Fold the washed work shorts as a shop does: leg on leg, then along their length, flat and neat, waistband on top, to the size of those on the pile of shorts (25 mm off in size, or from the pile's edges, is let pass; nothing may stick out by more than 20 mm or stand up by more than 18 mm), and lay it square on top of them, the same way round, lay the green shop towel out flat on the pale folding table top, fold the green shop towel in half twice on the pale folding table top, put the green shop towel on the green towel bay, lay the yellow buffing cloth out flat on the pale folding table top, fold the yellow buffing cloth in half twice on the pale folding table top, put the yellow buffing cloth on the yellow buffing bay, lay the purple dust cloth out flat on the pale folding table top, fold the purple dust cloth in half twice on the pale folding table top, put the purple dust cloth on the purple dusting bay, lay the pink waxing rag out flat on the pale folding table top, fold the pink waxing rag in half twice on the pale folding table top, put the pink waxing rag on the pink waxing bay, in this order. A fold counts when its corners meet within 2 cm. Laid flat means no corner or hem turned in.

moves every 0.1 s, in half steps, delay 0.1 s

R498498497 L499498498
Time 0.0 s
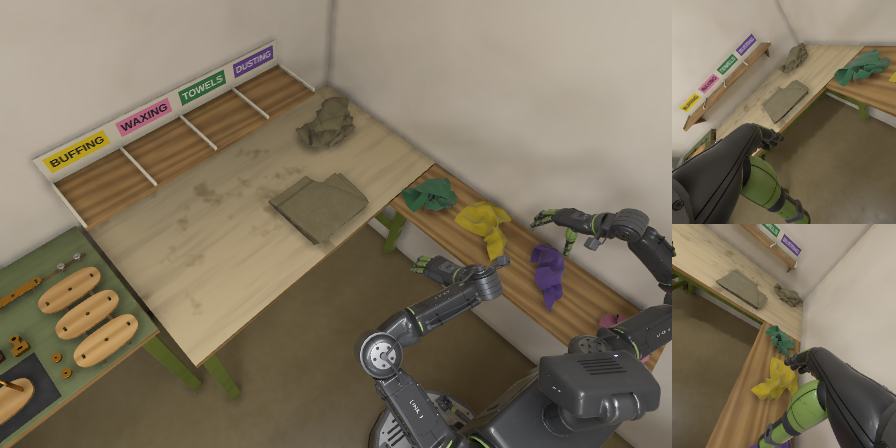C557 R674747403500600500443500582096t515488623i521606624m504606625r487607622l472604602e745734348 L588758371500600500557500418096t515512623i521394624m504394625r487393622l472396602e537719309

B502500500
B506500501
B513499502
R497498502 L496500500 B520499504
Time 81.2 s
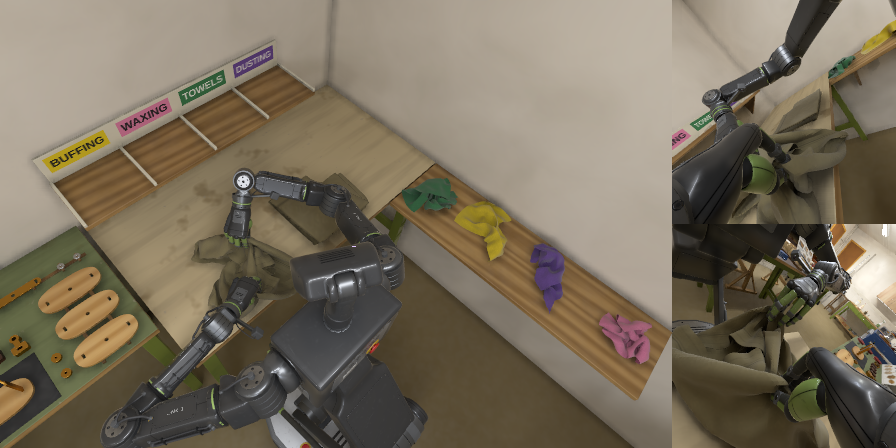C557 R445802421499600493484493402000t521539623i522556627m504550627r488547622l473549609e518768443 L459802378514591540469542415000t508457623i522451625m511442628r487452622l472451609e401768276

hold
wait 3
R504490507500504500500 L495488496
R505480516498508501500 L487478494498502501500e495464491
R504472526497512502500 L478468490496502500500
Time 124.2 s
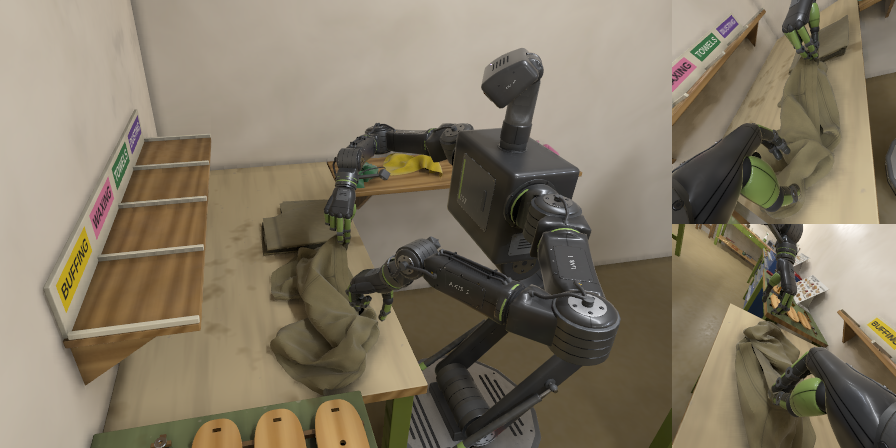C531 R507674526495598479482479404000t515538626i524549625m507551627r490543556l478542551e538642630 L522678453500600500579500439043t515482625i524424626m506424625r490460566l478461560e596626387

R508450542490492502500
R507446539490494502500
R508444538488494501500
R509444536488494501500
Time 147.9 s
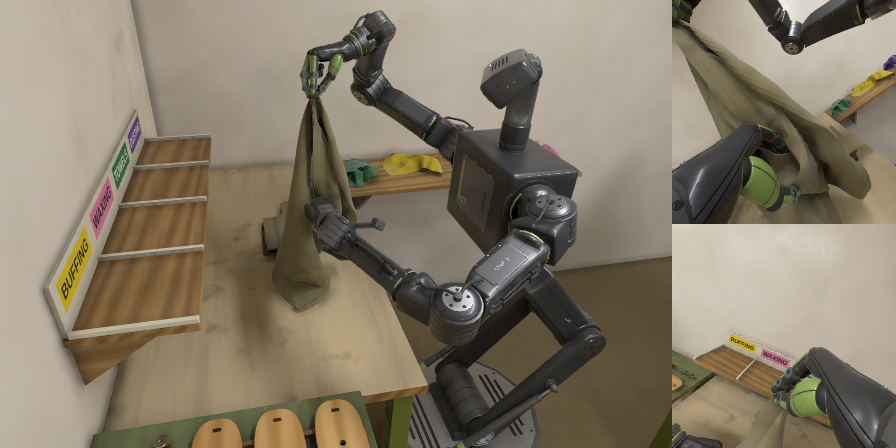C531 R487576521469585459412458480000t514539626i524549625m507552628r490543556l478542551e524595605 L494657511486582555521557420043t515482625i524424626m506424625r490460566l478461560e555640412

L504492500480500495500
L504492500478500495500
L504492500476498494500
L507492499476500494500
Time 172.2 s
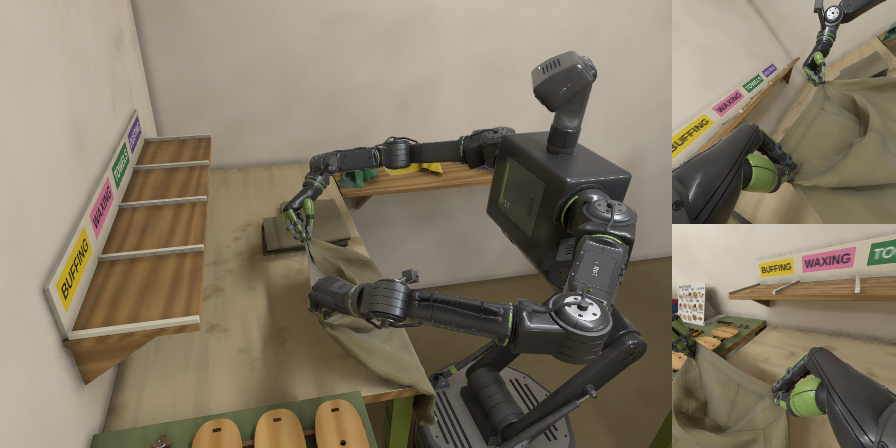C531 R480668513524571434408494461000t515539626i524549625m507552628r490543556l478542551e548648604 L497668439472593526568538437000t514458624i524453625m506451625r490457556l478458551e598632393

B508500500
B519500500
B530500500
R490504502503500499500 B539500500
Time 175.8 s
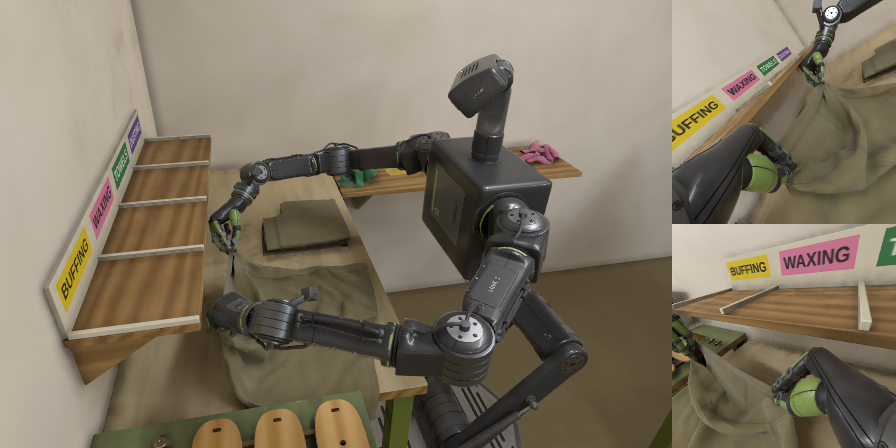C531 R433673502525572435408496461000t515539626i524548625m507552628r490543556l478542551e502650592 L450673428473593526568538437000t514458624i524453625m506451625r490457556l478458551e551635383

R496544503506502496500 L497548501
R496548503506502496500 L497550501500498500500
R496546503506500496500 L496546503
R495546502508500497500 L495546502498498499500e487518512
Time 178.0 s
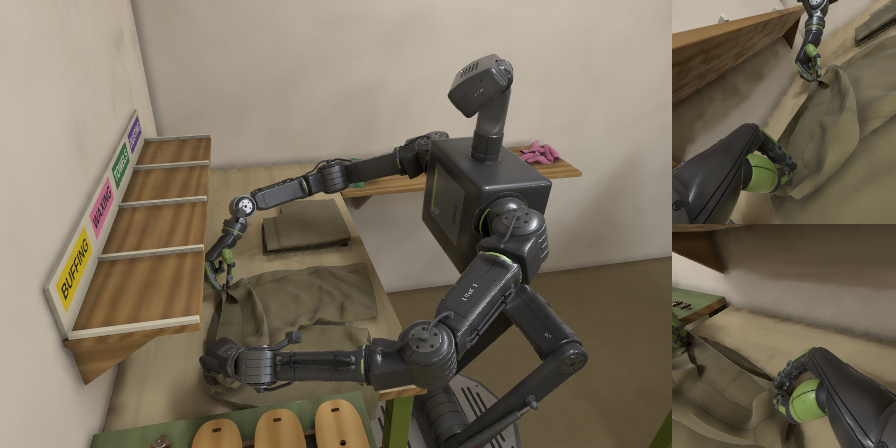C531 R426701502530578446408509462016t515532624i525563626m507563625r490541562l479539556e498656578 L443703429477595520570531436000t514458624i524453625m506452625r490457556l478458551e542648393

Rt500492500i499508499m499508500r500500502
Ri500501500r500500502l500500502
Rt500501501r500500502l500500502
Rm500499500r500500502
Rl500500501
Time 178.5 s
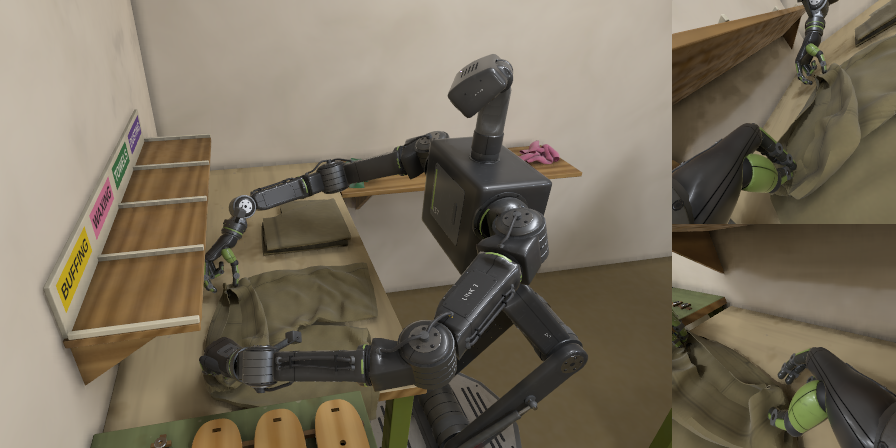C531 R426701502530578446408509462040t515519624i524574625m506575625r490541565l478539559e498656578 L443703429477595521570531436000t514458624i524453625m506452625r490457556l478458551e542648393

Rr500499501
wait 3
R500486509504498502500
R497474519504496504500
R497462528507496508500
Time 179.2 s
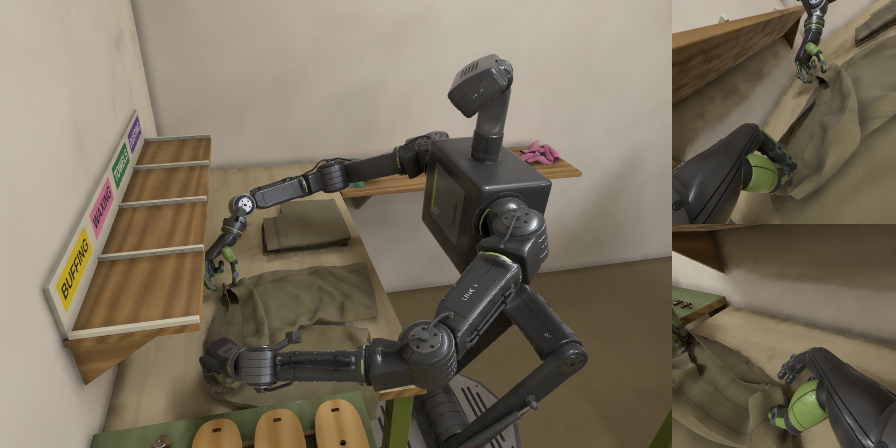C531 R425700503530580447408509461039t515520625i524574625m506574625r490540566l478539559e498655578 L443703429477595521570531436000t514458624i524453625m506452625r490457556l478458551e542648393

R497460532509496509500
R499458529512492511500
R503460521513488513500
R509462513514486516500
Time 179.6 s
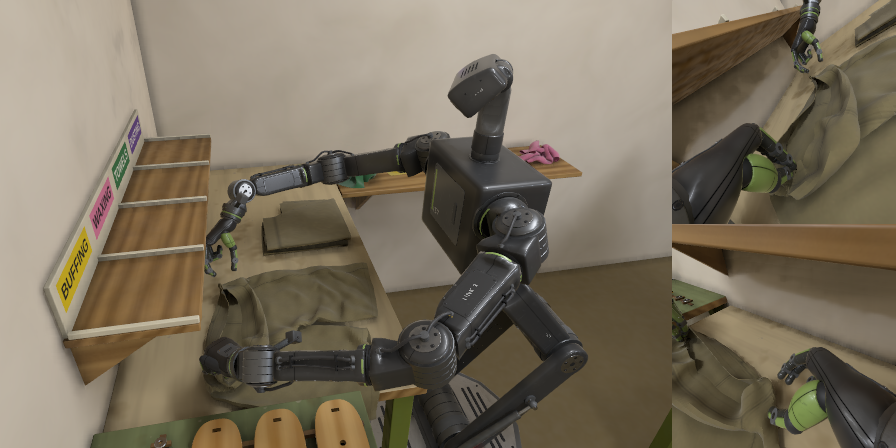C531 R425691509526586456410504456039t515520625i524574625m506574625r490540566l478539559e498650583 L443703429477595521570531436000t514458624i524453625m506452625r490457556l478458551e542648393

R514466512513484518500
R521470508513482518500
R527472509513482518500
R534474508513484518500
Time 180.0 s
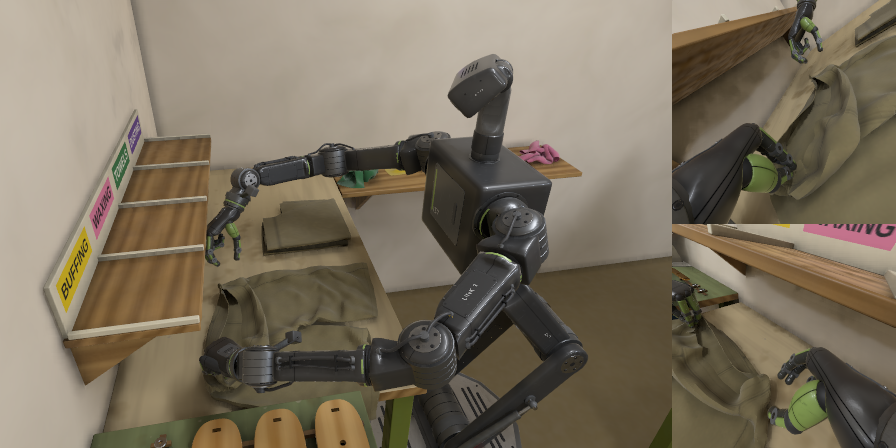C531 R428685512518593468416497445039t515520625i524574625m506574625r490540566l478539559e499646588 L443703429477595521570531436000t514458624i524453625m506452625r490457556l478458551e542648393

R538478508513484518500e511482532
R540482509512484517500
R538484508511486514500
R533490506508488511500
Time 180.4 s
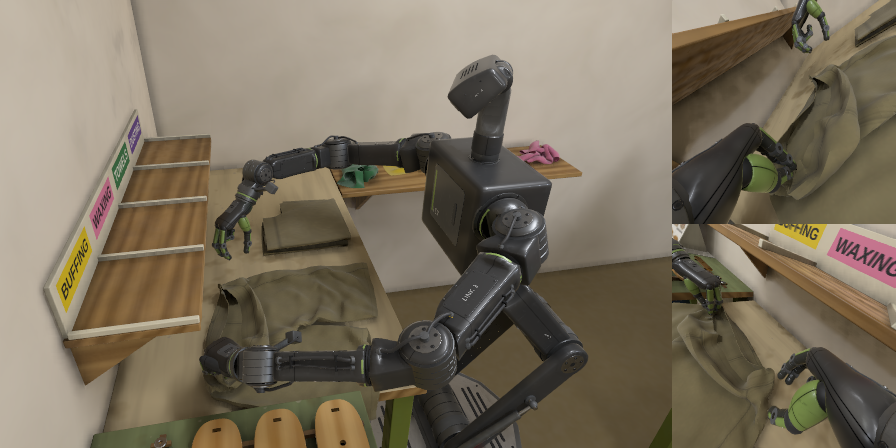C531 R435682514509597477423493437039t515520625i524574625m506574625r490540566l478539559e501644594 L443703429477595521570531436000t514458624i524453625m506452625r490457556l478458551e542648393

R525494504507490508500
R516496504
hold
hold
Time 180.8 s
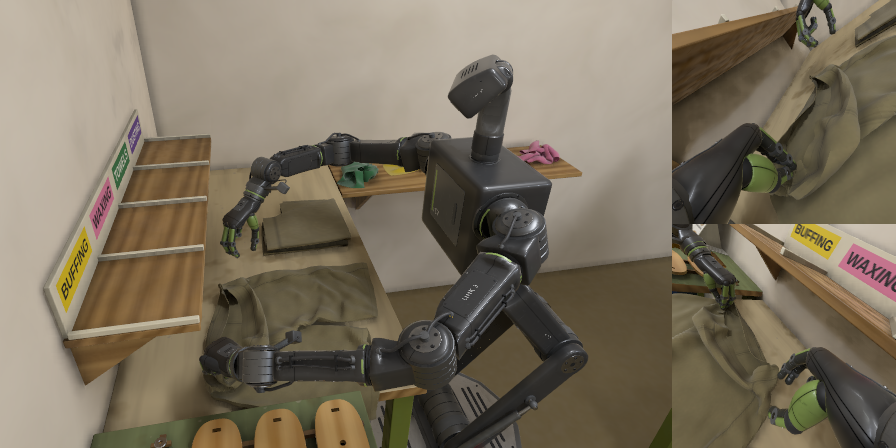C531 R439681515506598482427492432039t515520625i524574625m506574625r490540566l478539559e503643598 L443703429477595521570531436000t514458624i524453625m506452625r490457556l478458551e542648393

hold
hold
R503498499
R501498498
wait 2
R503496499
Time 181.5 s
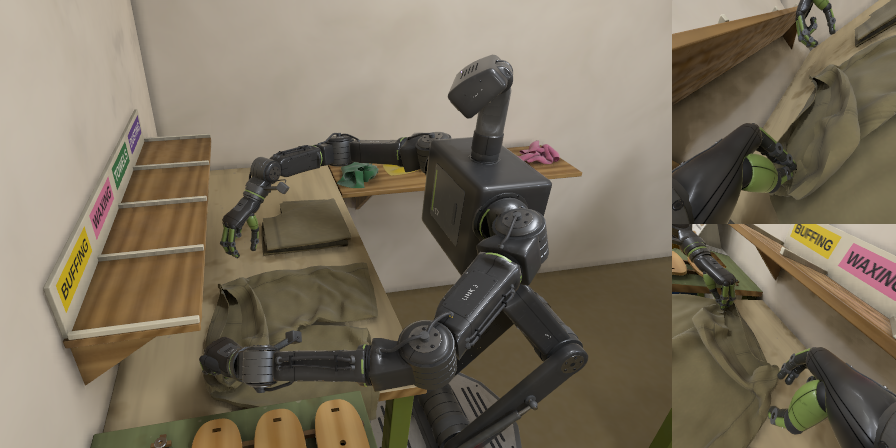C531 R439681515506598482427492432039t515520625i524574625m506574625r490540566l478539559e503643597 L443703429477595521570531436000t514458624i524453625m506452625r490457556l478458551e542648393

hold
Rt500501499i500501500
R502498492501494503500t500506499i500499500m500498500r500500499
R502498483502490505500t500501500m500499501r500501500
R501500476504484506500t500504500m500499500r500500499
R501504471505480507500t500497500r500500501
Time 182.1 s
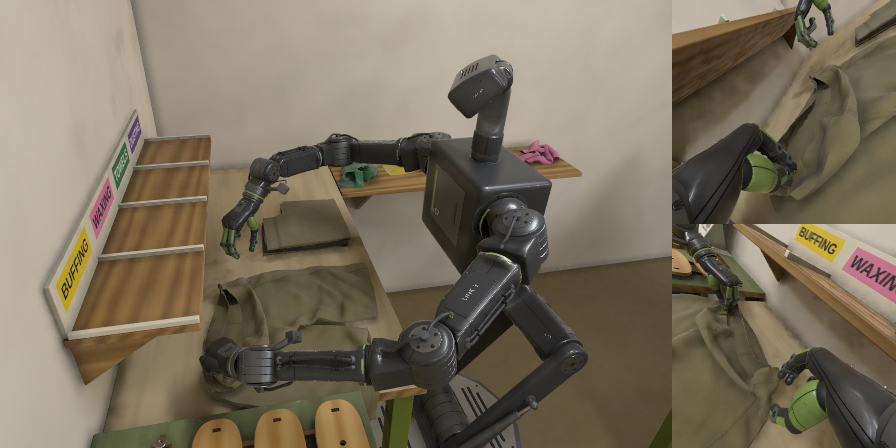C531 R439681513505598483430491429035t515523624i524574625m506573625r490540566l478539559e502643596 L443703429477595521570531436000t514458624i524453625m506452625r490457556l478458551e542648393

R504508466506476510500
R505510464506474510500
R504512466506472510500
R501514467506472510500
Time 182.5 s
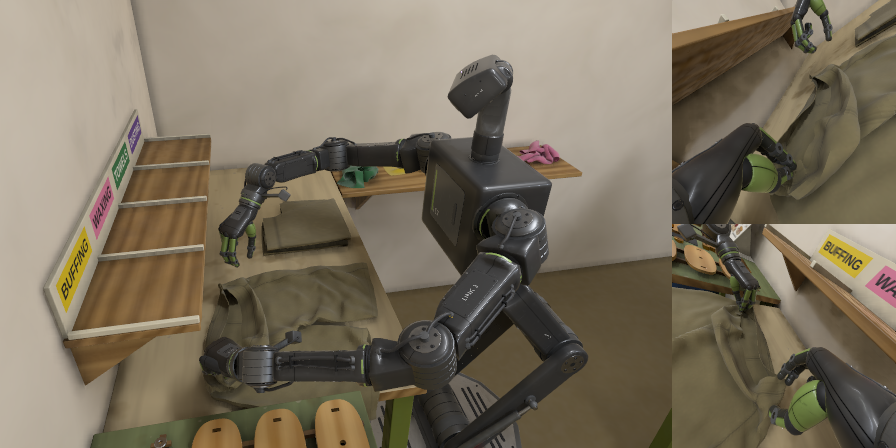C531 R439683506501599488444491418037t515521624i524573625m506573625r490540567l478539559e499644590 L443703429477595521570531436000t514458624i524453625m506452625r490457556l478458551e542648393

R502518470504472509500r500500499
R502522470505474507500
R501528471504474504500
R500530473504476502500
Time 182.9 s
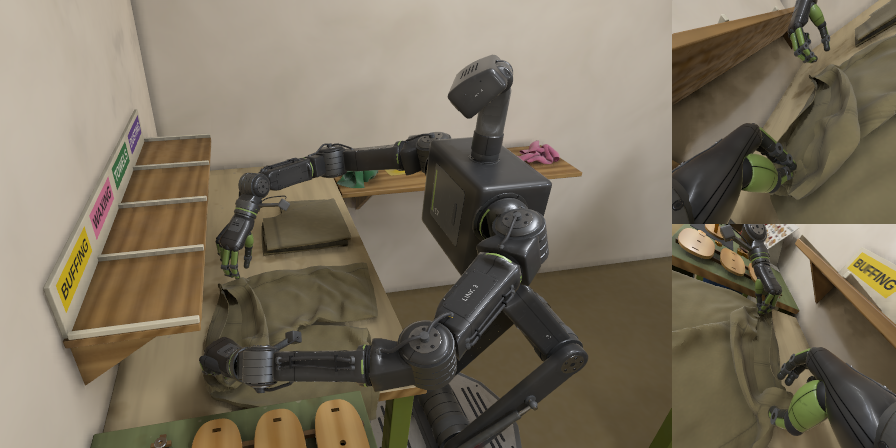C531 R438687499497600492462491408037t515520624i524573625m506573625r490540566l478539559e497646583 L443703429477595521570531436000t514458624i524453625m506452625r490457556l478458551e542648393

R498528481504482500500
R500524487504486500500
R501514494
R503502499500498500500
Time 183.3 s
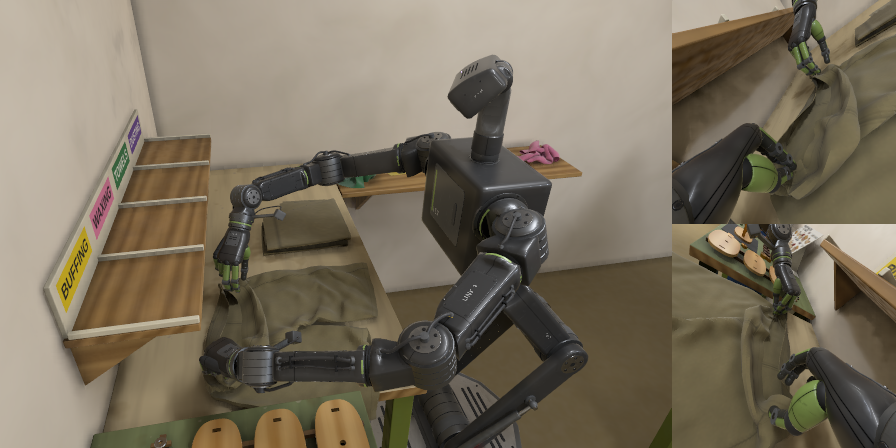C531 R438694495498600495477495403037t515520624i524573625m506573625r490540566l478539559e495649574 L443703429477595521570531436000t514458624i524453625m506452625r490457556l478458551e542648393

hold
hold
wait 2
R500502500
R499506502
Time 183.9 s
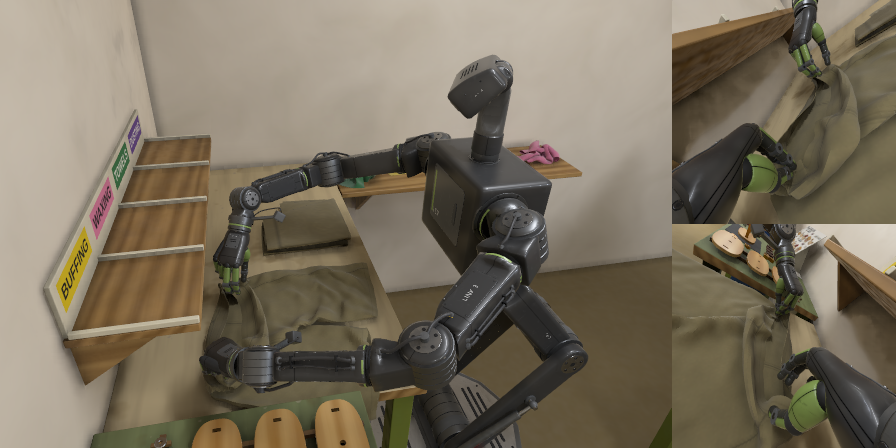C531 R438694494498600495477494403037t515520624i524573625m506573625r490540566l478539559e495649574 L443703429477595521570531436000t514458624i524453625m506452625r490457556l478458551e542648393

R500512500
R500518500
R500520500e499504493
R500518500
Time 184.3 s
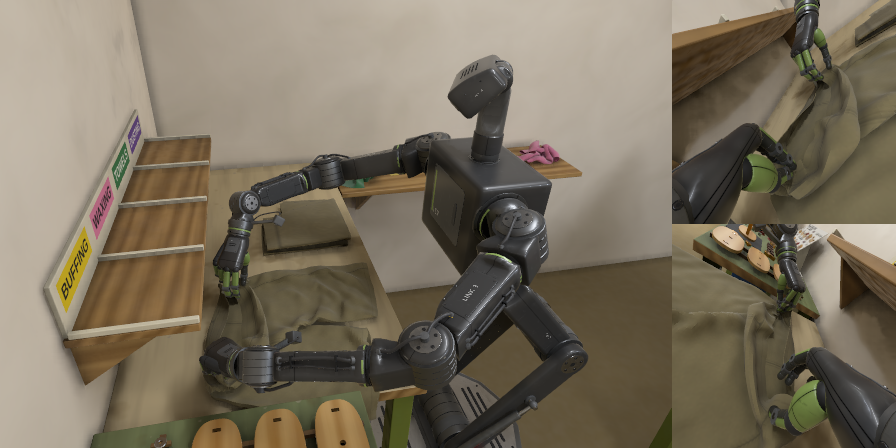C531 R437698494498600495477494403037t515520624i524573625m506573625r490540566l478539559e495650573 L443703429477595521570531436000t514458624i524453625m506452625r490457556l478458551e542648393

R500518500
R502520501
R501516503
R504510502i500501500
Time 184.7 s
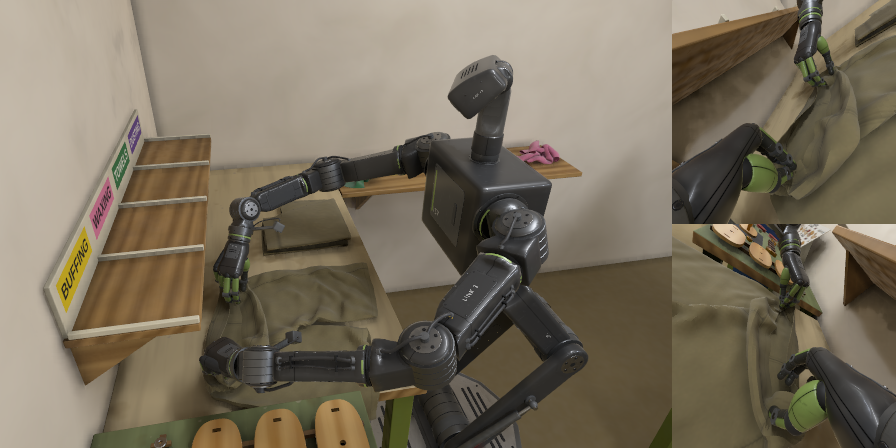C531 R437702494498600495477494403037t515520624i524573625m506573625r490540566l478539559e495652573 L443703429477595521570531436000t514458624i524453625m506452625r490457556l478458551e542648393

R504504502t500505500i500498500m500498500r500500499
Rt500509499i500496500m500496499r500500497l501500497
Rt500510499i500495500m500495499
R502498501t500506499r500500497
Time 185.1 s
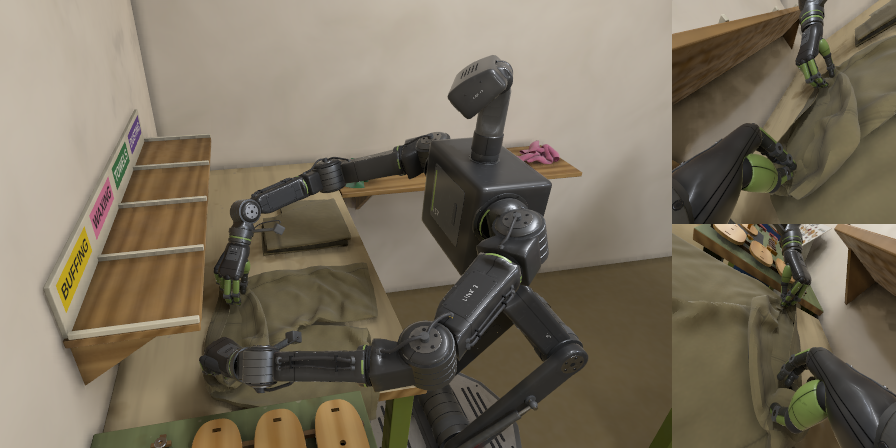C531 R437704494498600495477494403029t515526624i524571625m506570624r490540564l479539558e496652573 L443703429477595521570531436000t514458624i524453625m506452625r490457556l478458551e542648393

Rt500502500m500498500r500500497l500500498
Rt500499500i500499500l500500498
Rt500498501r500501498l500501498
R502500501t500498501m500500501r500501500l500501500
R500502500t500498501r500501501l500500501
R500504500r500500502l500500502
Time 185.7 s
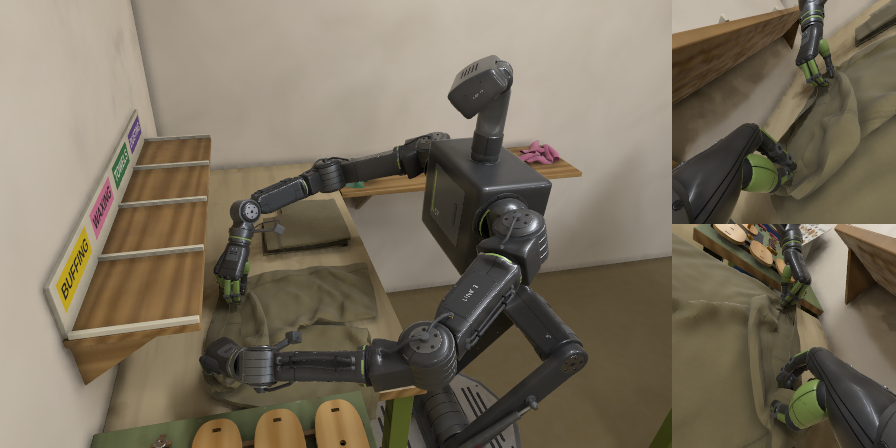C531 R437704494498600495477494403024t515528624i524568625m506567624r490541560l479540554e496653572 L443703429477595521570531436000t514458624i524453625m506452625r490457556l478458551e542648393

R501506503m500499500r500500502
R501506503r500500502l500500502
R499504502
R500504500r500500501
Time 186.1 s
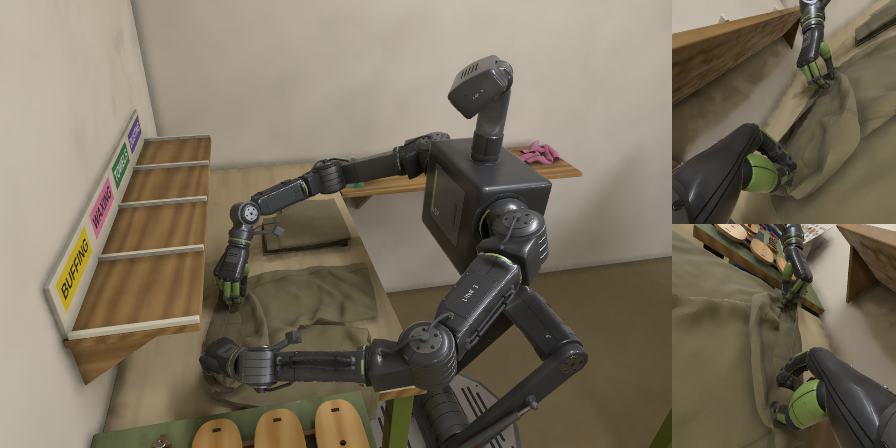C531 R437706495498600495477494403025t515527624i524568625m506567625r490541563l478540557e496653572 L443703429477595521570531436000t514458624i524453625m506452625r490457556l478458551e542648393

Rr500500501
R502500501l501499501
hold
Rr500500501
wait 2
Rt500501500
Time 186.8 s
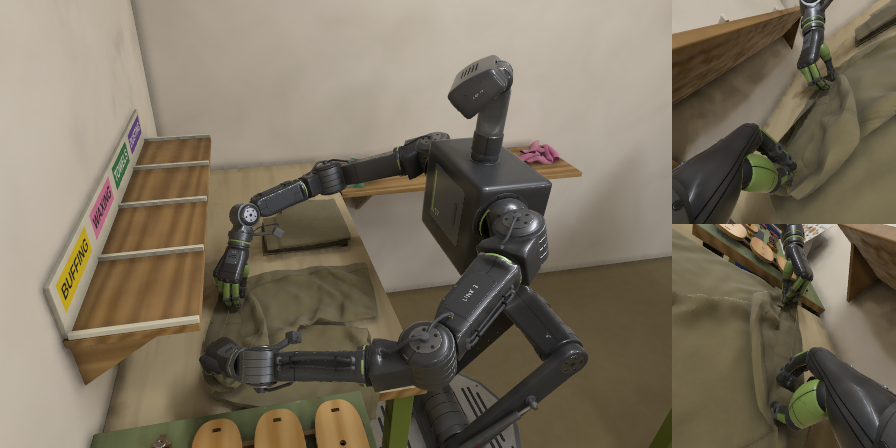C531 R436706494498600495477494403025t515527624i524568625m506566625r490541565l479539558e496654571 L443703429477595521570531436000t514458624i524453625m506452625r490457556l478458551e542648393

Rt501511497i499495499m500495498r500500499
Rt502524492i499488497m500488496r500500497l500500498
Rt504534485i498482495m499483493
Rt503527487i498485495m499486494r500500497l501500497
Ri499489497m500490496r500500497
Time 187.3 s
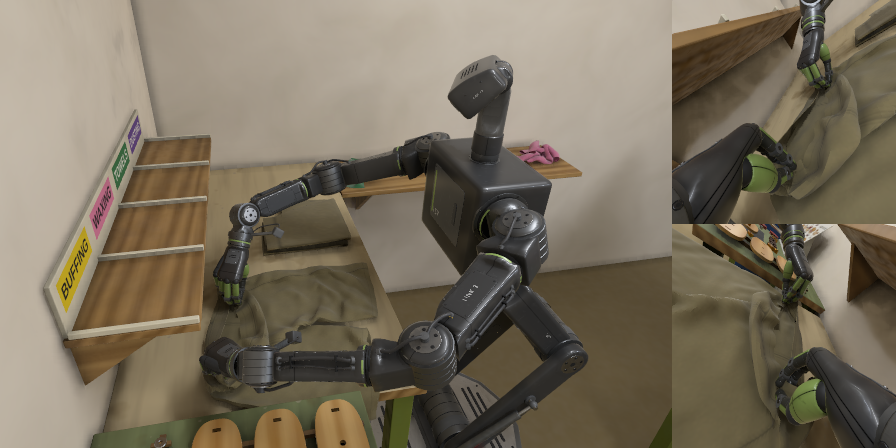C531 R436706494498600495477494403000t517548618i523557622m506556621r490541562l479539557e496654571 L443703429477595521570531436000t514458624i524453625m506452625r490457556l478458551e542648393

Rt502515492i498488496m500490496l501501498
Rt502516492m500489496r500500497l500500498
Rt502517491i498487495m499488495l500500498
Rt502518490i498486494m499488494r499501497l500500498
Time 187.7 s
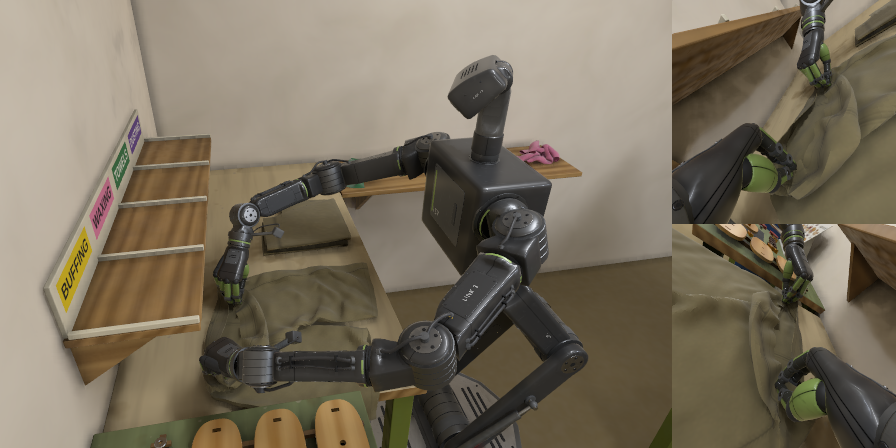C531 R436706494498600495477494403000t518550618i522556623m506554622r491540559l479539554e496654571 L443703429477595521570531436000t514458624i524453625m506452625r490457556l478458551e542648393

Rt502519490i498485494m499487494
Rl500501499
Ri497484493m502494497r500501499
Rt502517490i496483493l500501499
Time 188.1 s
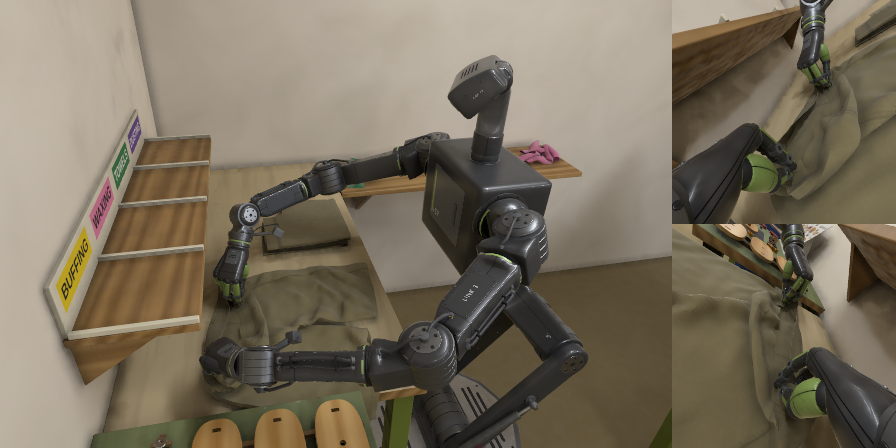C531 R436706494498600495477494403000t517554617i524557624m504545619r490541557l479540552e496654571 L443703429477595521570531436000t514458624i524453625m506452625r490457556l478458551e542648393

Ri497482493m501495498r500502499l500501499
Rt501518489m500493496
Ri497480492l500501500
Rt500519489m500493496
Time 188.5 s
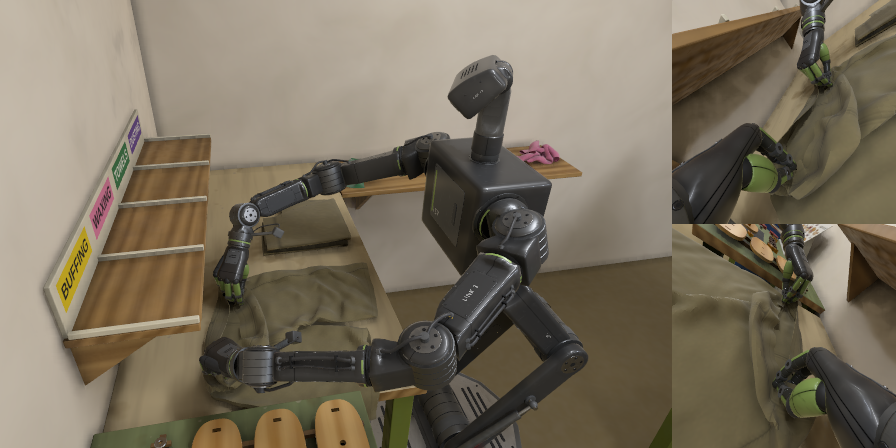C531 R436706494498600495477494403000t519554618i527555624m505545620r490543556l478541551e496654571 L443703429477595521570531436000t514458624i524453625m506452625r490457556l478458551e542648393

hold
Rt502512493i495492497
Rm500494497
Ri495491496
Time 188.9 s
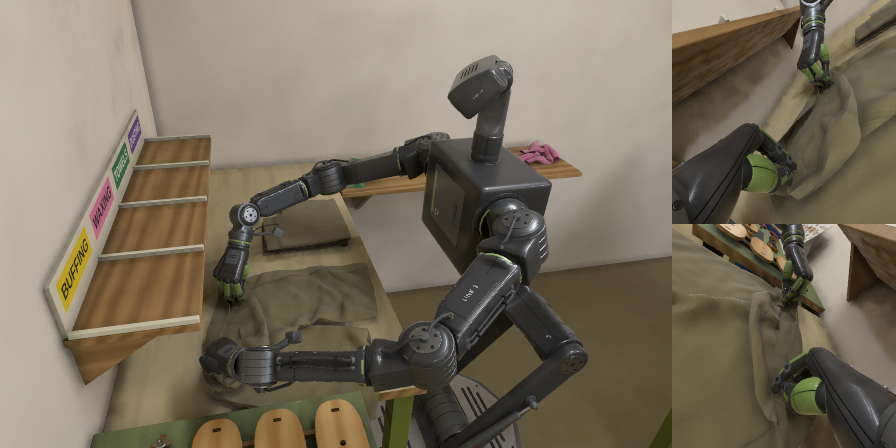C531 R436706494498600495477494403000t517561615i525548623m504544619r490543556l478542551e496654571 L443703429477595521570531436000t514458624i524453625m506452625r490457556l478458551e542648393

R504492502t502512492i495489494m500493496 L502494501
R502486505497500501500i494488494m499491495 L502492501
R497476510 L502488501
R495470513496500500500t501513492 L503486499
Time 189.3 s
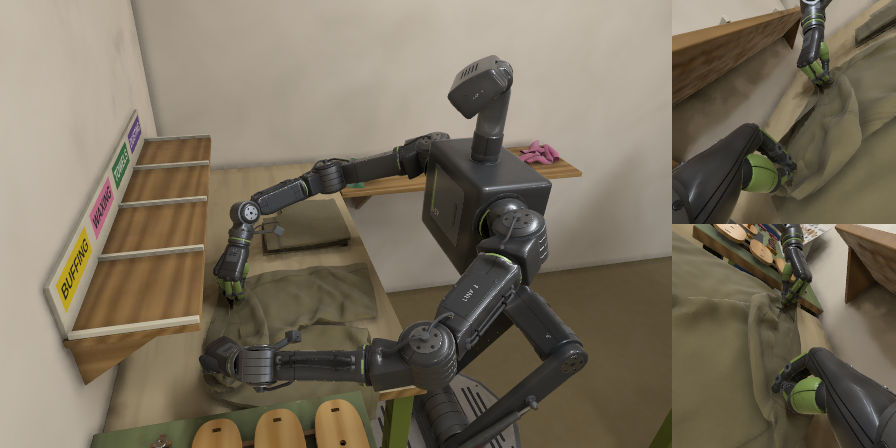C531 R436705495498600494477493403000t519561615i525549623m505544620r490543556l478542551e496653572 L443702429477595521570531436000t514458624i524453625m506452625r490457556l478458551e542648393

R495468515i495487494 L501482498
R493472519496500503500 L500480500
R491476518496500507500 L502480501
R489476521496500507500t501513491 L502482501
